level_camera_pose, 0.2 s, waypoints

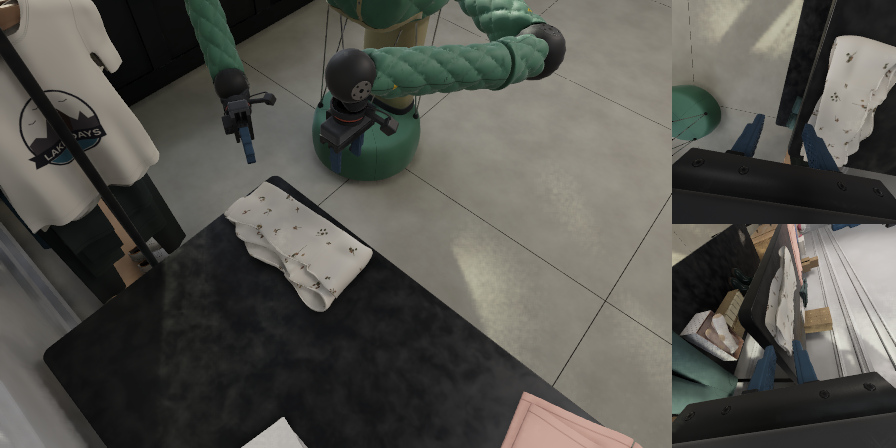R -194 801 723, 29 23 -93, 7 -97 -22, 24. L 33 697 623, 0 100 0, -67 0 -74, 53. Camera 1680, 1 84 55, 100 -2 0
R451700431529523407507403478024 L508674406500600500433500426053

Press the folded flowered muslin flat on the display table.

R449696436529523407507403478041 L508674406500600500433500426062
